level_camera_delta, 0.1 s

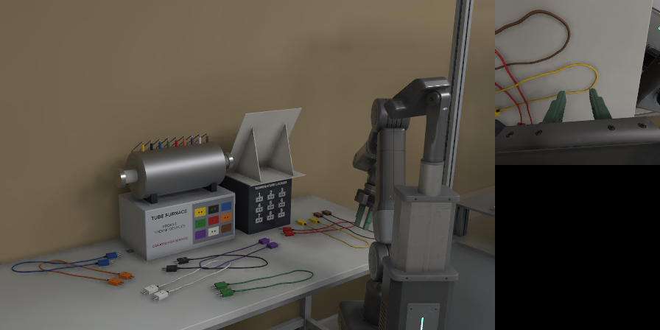R 427 709 1861, -27 96 -12, 43 0 -90, 39. Base. Camera 781, 0 25 97, 100 -1 0

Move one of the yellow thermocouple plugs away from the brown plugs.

R472490548498536506500 B500500500
